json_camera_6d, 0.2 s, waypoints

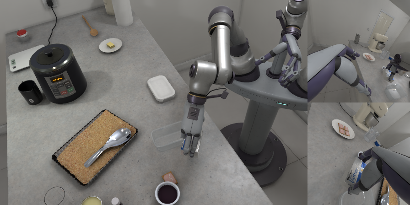R 138 133 937, -1 64 77, -29 74 -61, 95, tips 16 -3 137, 28 109 138, 6 108 138, -11 28 72. L 417 -112 931, -67 70 23, -39 -60 70, 106, tips 17 12 136, 28 -115 137, 5 -116 138, -18 -116 134. Camera 930, -10 -66 -75
{"right": {"position": [0.138, 0.133, 0.937], "rotation": [0.957, 0.228, -0.182, -0.292, 0.737, -0.610], "gripper": 0.095, "thumb": [0.016, -0.003, 0.137], "index": [0.028, 0.109, 0.138], "middle": [0.006, 0.108, 0.138], "ring": [-0.011, 0.028, 0.072]}, "left": {"position": [0.417, -0.112, 0.931], "rotation": [-0.630, -0.383, -0.676, -0.387, -0.599, 0.701], "gripper": 0.106, "thumb": [0.017, 0.012, 0.136], "index": [0.028, -0.115, 0.137], "middle": [0.005, -0.116, 0.138], "ring": [-0.018, -0.116, 0.134]}}

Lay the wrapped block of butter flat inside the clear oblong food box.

{"right": {"position": [0.126, 0.122, 0.944], "rotation": [0.899, 0.341, -0.274, -0.437, 0.703, -0.561], "gripper": 0.080, "thumb": [0.017, 0.020, 0.138], "index": [0.027, 0.098, 0.140], "middle": [0.005, 0.097, 0.138], "ring": [-0.011, 0.027, 0.072]}, "left": {"position": [0.417, -0.112, 0.931], "rotation": [-0.630, -0.383, -0.676, -0.388, -0.599, 0.701], "gripper": 0.106, "thumb": [0.017, 0.012, 0.136], "index": [0.028, -0.115, 0.137], "middle": [0.005, -0.116, 0.138], "ring": [-0.018, -0.116, 0.134]}}
